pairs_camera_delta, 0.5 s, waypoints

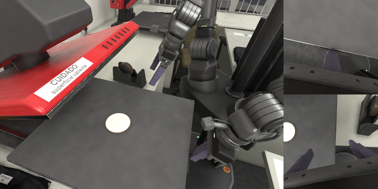R 49 -88 674, -40 68 62, 7 -65 75, 110. L 173 203 506, -35 63 70, 33 -61 72, 0. Camera 599, 3 -75 -66

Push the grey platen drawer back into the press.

R: position x=+1 y=+0 z=+0 rotation rx=+0.1 ry=-0.1 rz=+0.1 | L: position x=-150 y=-37 z=+36 rotation rx=+0.0 ry=-0.2 rz=+0.2 grip=+1
